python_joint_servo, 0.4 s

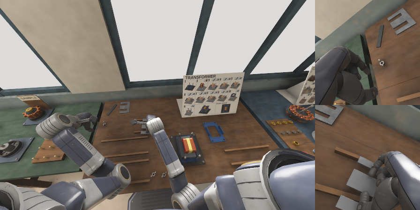R joints -81 20 58 94 -25 -67 33, 467 23 823, 1 22 -97, 99 -14 -2, 20, tips 17 22 107, 17 70 108, 7 45 63, -10 42 56, -22 42 51. L joints -23 23 55 118 -3 -97 -28, 437 320 932, -1 0 -100, -99 -15 0, 17, tips 15 -24 124, 15 -69 125, 7 -43 74, -10 -40 66, -21 -39 59. Torso joints 594. Base. Camera 110 -7 1455, 65 -7 -76, -10 -99 0
right.servo_j([-1.420, 0.349, 1.020, 1.644, -0.434, -1.169, 0.576])
right.gripper.move(0.020)
right.move_thumb(0.017, 0.022, 0.107)
right.move_index(0.017, 0.070, 0.108)
right.move_middle(0.007, 0.045, 0.063)
right.move_ring(-0.010, 0.042, 0.056)
right.move_little(-0.022, 0.042, 0.051)
left.servo_j([-0.399, 0.400, 0.952, 2.060, -0.058, -1.701, -0.485])
left.gripper.move(0.017)
left.move_thumb(0.015, -0.024, 0.124)
left.move_index(0.015, -0.069, 0.125)
left.move_middle(0.007, -0.043, 0.074)
left.move_ring(-0.010, -0.040, 0.066)
left.move_little(-0.021, -0.039, 0.059)
torso.move(0.594)
base.move(0.000, 0.000, 0.000)

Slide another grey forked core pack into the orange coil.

right.servo_j([-1.340, 0.442, 0.966, 1.539, -0.434, -1.123, 0.471])
right.gripper.move(0.005)
right.move_thumb(0.017, 0.032, 0.104)
right.move_index(0.018, 0.061, 0.105)
right.move_ring(-0.011, 0.042, 0.056)
right.move_little(-0.021, 0.042, 0.050)
left.servo_j([-0.400, 0.399, 0.952, 2.060, -0.057, -1.701, -0.485])
left.move_middle(0.006, -0.043, 0.074)
left.move_ring(-0.010, -0.040, 0.065)
